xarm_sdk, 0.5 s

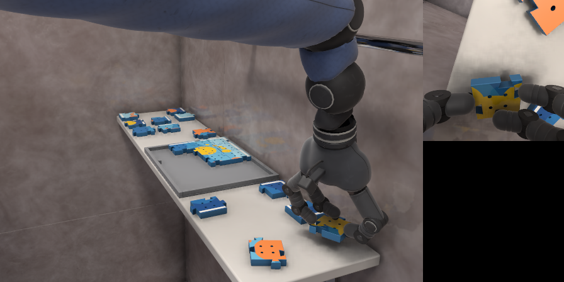R 820 -579 37, 24 17 -96, -34 94 8, 32, tips 0 -32 159, 15 36 161, -15 10 156. Base. Camera 393 -1073 403, 36 87 -33, 92 -38 0
arm.set_servo_cartesian([819.8, -578.6, 37.3, 175.1, 16.3, -161.7])
arm.set_gripper_position(178)
arm.move_thumb(0.0, -31.6, 159.1)
arm.move_index(15.2, 35.6, 161.4)
arm.move_middle(-15.2, 10.2, 156.2)
base.move(0.0, 0.0, 0.0)

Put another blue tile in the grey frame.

arm.set_servo_cartesian([812.4, -572.6, 45.6, 175.0, 16.2, -160.7])
arm.set_gripper_position(95)
arm.move_thumb(0.0, -22.1, 154.5)
arm.move_index(15.2, 22.4, 156.4)
arm.move_middle(-15.2, 9.9, 155.9)
